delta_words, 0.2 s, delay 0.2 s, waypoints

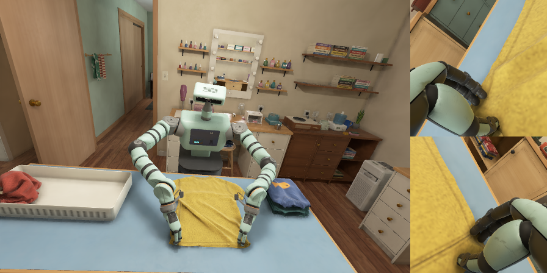R -46 700 524, 1 100 -3, 49 -3 -87, 27, tips 14 19 105, 18 59 106, 3 59 105. L 235 701 543, -1 100 -3, 35 3 94, 27, tips 13 -19 104, 18 -59 105, 3 -59 105. Base. Camera 1514, 5 41 91, 99 -11 0

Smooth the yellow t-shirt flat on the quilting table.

R left 4 up 10 near 15 tipaway 0 close 1t498502499i500500499m500500501 L up 10 near 10 tipaway 0 close 17t500489498i500507498m500504499 B500500500
